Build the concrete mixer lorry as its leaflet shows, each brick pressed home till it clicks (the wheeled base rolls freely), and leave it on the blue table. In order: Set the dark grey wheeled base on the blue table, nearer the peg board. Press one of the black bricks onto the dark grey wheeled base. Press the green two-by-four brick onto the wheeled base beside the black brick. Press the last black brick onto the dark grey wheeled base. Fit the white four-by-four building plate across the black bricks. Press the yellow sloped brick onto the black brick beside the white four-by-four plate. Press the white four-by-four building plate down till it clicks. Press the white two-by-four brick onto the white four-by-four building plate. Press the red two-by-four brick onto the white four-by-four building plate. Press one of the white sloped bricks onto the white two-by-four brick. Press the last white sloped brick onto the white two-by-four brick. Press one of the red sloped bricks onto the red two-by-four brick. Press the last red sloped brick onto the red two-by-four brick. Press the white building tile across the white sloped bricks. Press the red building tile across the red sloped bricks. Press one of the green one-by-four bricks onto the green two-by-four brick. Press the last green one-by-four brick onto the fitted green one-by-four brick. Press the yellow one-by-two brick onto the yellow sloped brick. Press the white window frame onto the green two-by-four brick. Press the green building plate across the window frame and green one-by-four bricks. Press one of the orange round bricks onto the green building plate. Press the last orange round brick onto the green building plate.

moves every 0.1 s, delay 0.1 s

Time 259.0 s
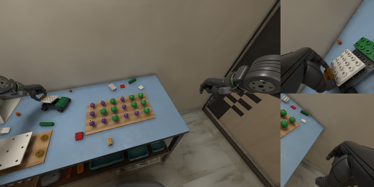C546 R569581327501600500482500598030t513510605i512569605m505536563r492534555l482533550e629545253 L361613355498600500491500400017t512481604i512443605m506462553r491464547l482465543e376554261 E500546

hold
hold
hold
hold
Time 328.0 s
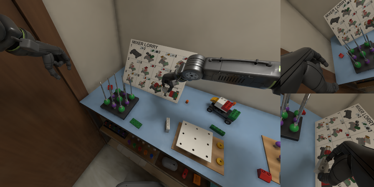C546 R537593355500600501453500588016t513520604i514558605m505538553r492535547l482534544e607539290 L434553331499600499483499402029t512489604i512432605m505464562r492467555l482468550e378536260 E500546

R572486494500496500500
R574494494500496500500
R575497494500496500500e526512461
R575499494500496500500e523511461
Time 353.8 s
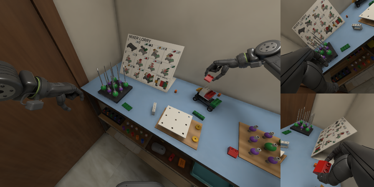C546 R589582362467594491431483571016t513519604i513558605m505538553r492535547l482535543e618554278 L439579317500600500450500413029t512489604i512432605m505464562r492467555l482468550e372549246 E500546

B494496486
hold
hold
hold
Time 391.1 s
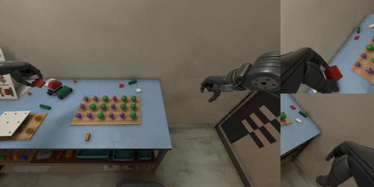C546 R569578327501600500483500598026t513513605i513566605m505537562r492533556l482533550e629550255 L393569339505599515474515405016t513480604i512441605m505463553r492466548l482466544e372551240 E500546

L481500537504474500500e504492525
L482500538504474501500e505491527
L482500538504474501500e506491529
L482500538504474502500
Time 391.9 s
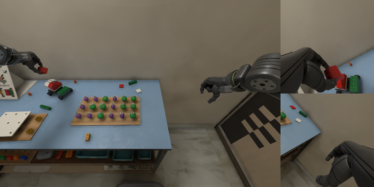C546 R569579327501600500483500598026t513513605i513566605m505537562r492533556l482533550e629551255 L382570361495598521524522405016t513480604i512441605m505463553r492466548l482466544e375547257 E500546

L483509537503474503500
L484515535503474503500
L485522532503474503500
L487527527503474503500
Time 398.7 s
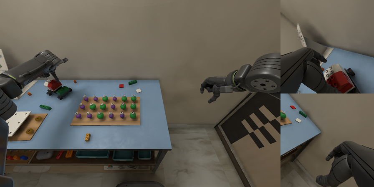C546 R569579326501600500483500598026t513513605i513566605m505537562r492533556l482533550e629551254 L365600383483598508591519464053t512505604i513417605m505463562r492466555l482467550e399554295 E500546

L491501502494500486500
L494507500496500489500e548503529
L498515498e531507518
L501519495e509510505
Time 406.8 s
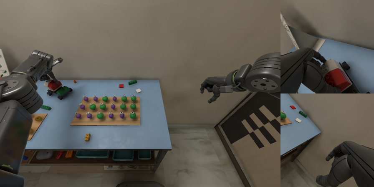C546 R569579326501600500483500598026t513513605i513566605m505537562r492533556l482533550e629551254 L363607383500600501593500464044t512499604i513422605m505463556r491465550l482466545e411557303 E500546

Li500495500m500500504r500502503
Lm500500505
Lr500501503l500500501
Lm500500502l500500501
Ll500500501
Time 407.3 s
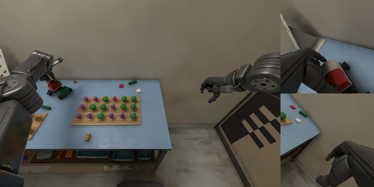C546 R569579326501600500483500598026t513513605i513566605m505537562r492533556l482533550e629551254 L363607383500600501593500464054t512506604i512416605m505463561r491467553l481466547e411557303 E500546

L501495498m500500501r500500501l500500501
L500489499r500500501l500500501
L500481499l500500501
L500476499r500499501
L500479498l501500501
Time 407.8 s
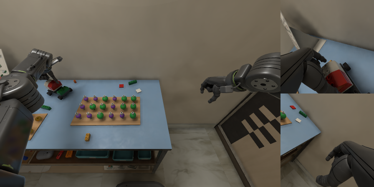C546 R569579326501600500483500598026t513513605i513566605m505537562r492533556l482533550e629551254 L363605383500600501593500464054t512506604i512416605m505463562r491467555l481466548e413556304 E500546

L501486498
hold
Ll500501501
hold
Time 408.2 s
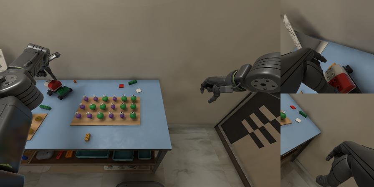C546 R569579326501600500483500598026t513513605i513566605m505537562r492533556l482533550e628551254 L362600384500600501593500464054t512506604i512416605m505463562r491466555l482466549e413554304 E500546

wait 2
L500496497t500498500
L500494497t500493500i500506500
L500494498t500488500i500511500
Lt500488500i500511500
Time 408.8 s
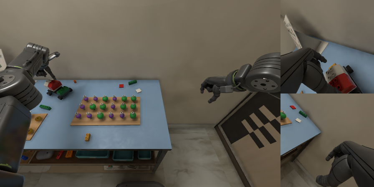C546 R569579326501600500483500598026t513513605i513566605m505537562r492533556l482533550e629551254 L362599384500600500593500464048t512502605i512419606m505463562r491466555l482467550e412553304 E500546

L501497498t500488500i500510500
Lt500498500i500501500
Lt500494500i500506500m500500498r500500498l501500499
Lt500497500i500503500m499500500r501500500l501500500
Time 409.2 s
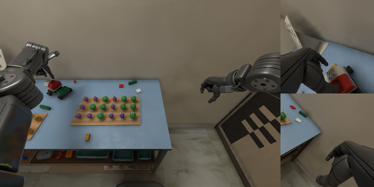C546 R569579326501600500483501598026t513513605i513566605m505537562r492533556l482533550e628551254 L362598384500600500593500464033t512491605i512429606m505463562r491466555l482467550e413553304 E500546

Lt500497500r500500501
Lm500500501r500500501l500500501
Lt501495499i501506499m500500499r500500499l500500499
Lt501500500i500501500m501500500r500500499l500500501
L503498499501500502500t500494499i500506499m500500499r500500499l500500499
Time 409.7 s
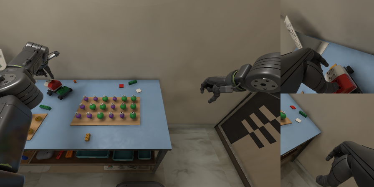C546 R569579326501600500483500598026t513513605i513566605m505537562r492533556l482533550e629551254 L362598384500600500593500464027t512487604i513433606m505463562r492466555l482467550e413553304 E500546

L508499497502500506500t500501500i500499500m500500501r500500501l500500501
L513500494504500510500i500499500
L517502491505500512500
L520502490506500514500
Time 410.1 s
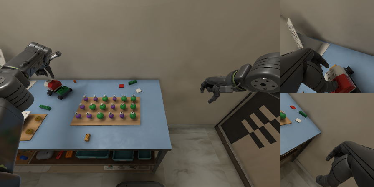C546 R569579326500600500483501598026t513513605i513566605m505537562r492533556l482533550e628551254 L364598384495600502593505464023t513485604i513436605m505463562r492466555l482467550e406552300 E500546

L522502491507500514500
L522502492507500515500
L522502493507500515500
L520504494506500514500
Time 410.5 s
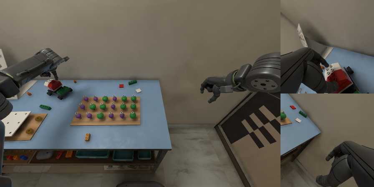C546 R569579326500600500483501598026t513513605i513566605m505537562r492533556l482533550e629551254 L370598382480598509591522465025t513486604i513434605m505463562r492466556l482467550e397553293 E500546

L514514495
L508523497503500505500
L503524498
L501518499
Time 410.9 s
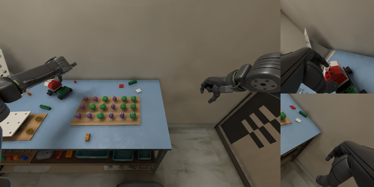C546 R569579326500600500483500598026t513513605i513566605m505537562r492533556l482533550e628551255 L374601381468594514587535466025t513486604i513434605m505463562r492466556l482467550e396555292 E500546

L500511499
L500508498
L500509498
L499510499i500503500
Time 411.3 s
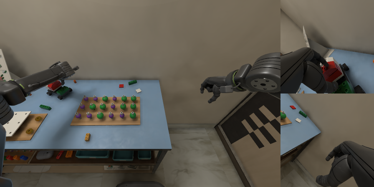C546 R569579326500600500483500598026t513513605i513566605m505537562r492533556l482533550e628551255 L374606381467593515587536467027t513486604i513432605m505463562r492466556l482467550e396557292 E500546

L499512499i500506500e504501504
L498512499i500509500e503501502
Li500513500
Li500515500
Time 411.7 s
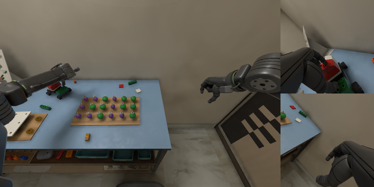C546 R568580327500600500483500598026t513513605i513566605m505537562r492533556l482533550e628551255 L374608381466593516587537467030t513487604i512424605m505463562r492466556l482467550e397557293 E500546

Li501517500
Li501519499
L498504498i501520499
L498500498i501522499
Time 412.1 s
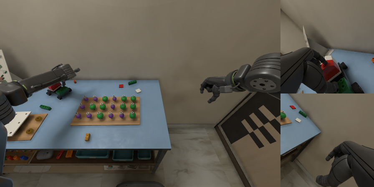C546 R568580327500600500483500598026t513513605i513566605m505537562r492533556l482533550e628551255 L374608381466593516586538467030t513487604i512425605m505463562r492466556l482467550e396557293 E500546

L498499499i501522498
L498498499i501519498
L498499499
L498499498
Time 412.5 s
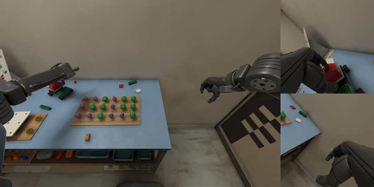C546 R568579327500600500483500598026t513513605i513566605m505537562r492533556l482533550e628551255 L374606381466593516587537467023t513487604i513440605m505463562r492466556l482467550e396557293 E500546

L498498499i501505499
L499497499i501502500
Li500497501
Li500495501
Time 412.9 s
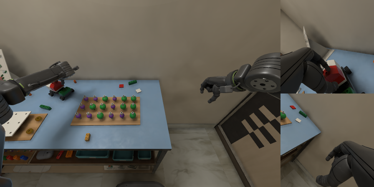C546 R569579327500600500483500598026t513513605i513566605m505537562r492533556l482533550e628551255 L374605381467593515587536467019t513487604i514447603m505463562r492466556l482467550e396556292 E500546

Li499491501
Li499492501
Li499492501
hold
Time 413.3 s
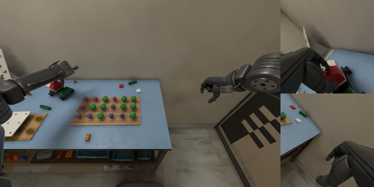C546 R569579326501600500483500598026t513513605i513566605m505537562r492533556l482533550e629551254 L374605381468593515587535467022t513487604i513441605m505463562r492466556l482467550e396556292 E500546

hold
L500496499
L500492498
L500487498
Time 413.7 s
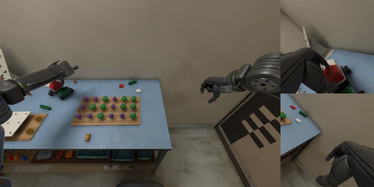C546 R569579326501600500483500598026t513513605i513566605m505537562r492533556l482533550e629551254 L374605381468594515587535467025t513487604i513435606m505463562r492466556l482467550e396556292 E500546

L500483498
L500476499
Re500501501 L500472499e500485500
L500476499
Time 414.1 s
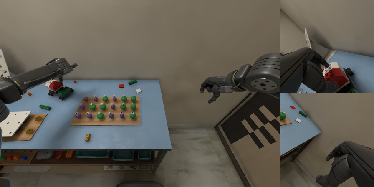C546 R569579326501600500483500598026t513513605i513566605m505537562r492533556l482533550e629551254 L374600380468593515587535467025t513487604i513435606m505463562r492466556l482467550e396554291 E500546

hold
hold
hold
hold
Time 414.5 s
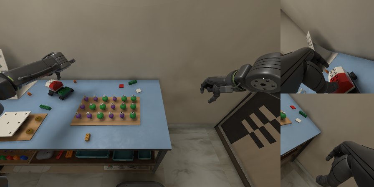C546 R569579326500600500483500598026t513513605i513566605m505537562r492533556l482533550e628551255 L374594380468593515587535467025t513487604i513435606m505463562r492466556l482467550e395550291 E500546

hold
Lt500503501i500496501
Lt500508502i500490501
Lt500516501i500482500
Lt500517500i500482498
Li500489498
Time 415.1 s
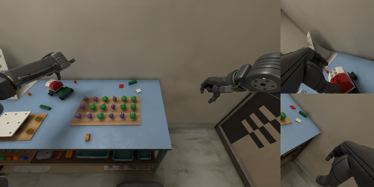C546 R569579326501600500483500598026t513513605i513566605m505537562r492533556l482533550e629551254 L374594380468593515587535467034t513492606i513428607m505463562r492466556l482467550e395550291 E500546

Lt500510498i500494498
hold
hold
hold
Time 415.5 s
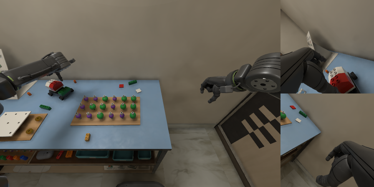C546 R569579326501600500483500598026t513513605i513566605m505537562r492533556l482533550e629551254 L374594380468594515587535467058t513509604i512413605m505463562r492466556l482467550e395550291 E500546

L502500499500501500500t500498500i500501500
L510501499500507498500t500491500i500506500
L520504499500514497500t500487496i500511492
L527505498500520495500t500485489i500510490
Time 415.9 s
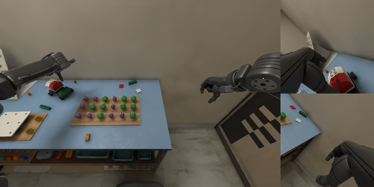C546 R569579326501600500483501598026t513513605i513566605m505537562r492533556l482533550e629551254 L375595380468594515587535465055t513507604i513416605m505463562r492466556l482467550e395550291 E500546

L531506498500523494500t500488487i500510486
L532506498500524494500t500493494i500504497
L534506498500524494500t500497500i501504499m500500498r500500498l500500499
L534507498500524494500t500498498i500502498m501500500r499500500l501500500
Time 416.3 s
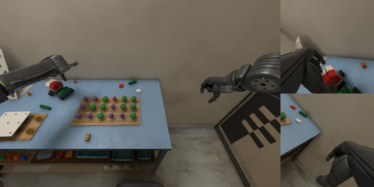C546 R569579326500600500483500598026t513513605i513566605m505537562r492533556l482533550e629551255 L384597380477595521579531447032t513491593i513430593m505463562r492466556l482467550e390551286 E500546

L533507498500524494500t500499498i500502498m500500499l500500499e491500488
L533507498499525494500t500498498i500502499m500500498r500500498l500500498e493500490
L533507499498525494500t500500499i500499499m500500501r501500500l500500501e494499491
L533507499498525494500m500500501l500500501e496500494
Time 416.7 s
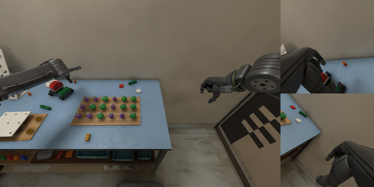C546 R569579327500600500483501598026t513513605i513566605m505537562r492533556l482533550e629551254 L393599380487596525567527430029t513489592i513432593m505463562r491466555l482467550e387551282 E500546

L533506499498524494500t500498500i500501499m500500499r500500499l500500499
L533506499497524494500t500500499i500501499m500500501r500500501l501500500
L533506499497524494500
L533507500496525494500l500500501
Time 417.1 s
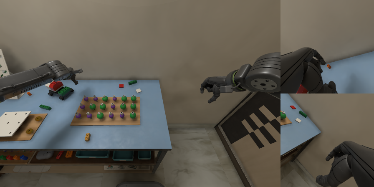C546 R569579327501600500483501598026t513513605i513566605m505537562r492533556l482533550e629551255 L405601380501597524545521413028t513488591i513433592m505463561r492466554l482467549e386551280 E500546

L533507500496525495500
L533507500496525495500
L533506500496524495500
L532506500497523496500
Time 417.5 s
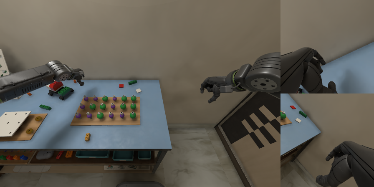C546 R569579327501600500483500598026t513513605i513566605m505537562r492533556l482533550e629551255 L416604380511598517522515403029t513489590i513433591m505463563r492466556l482467550e387552281 E500546

L530505500497522496500
L527505500497519497500
L522503500497515497500e509501512
L514502500498510498500e507499509
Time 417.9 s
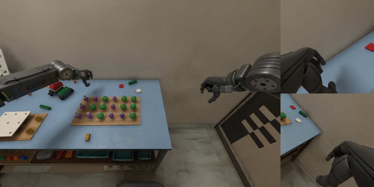C546 R569579327501600500483500598026t513513605i513566605m505537562r492533556l482533550e628551255 L426606380518598510498510401029t513489590i513433591m505463563r492466556l482467550e389553284 E500546

hold
L503500499
hold
hold
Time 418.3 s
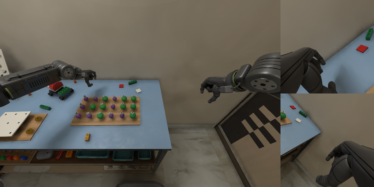C546 R569579326501600500483500598026t513513605i513566605m505537562r492533556l482533550e628551254 L429607381521598506490509401029t513489590i513433591m505463563r492466556l482467550e390552286 E500546

L500499499
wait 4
L500499498
hold
hold
L500499499
hold
hold
B500502495
B499509482
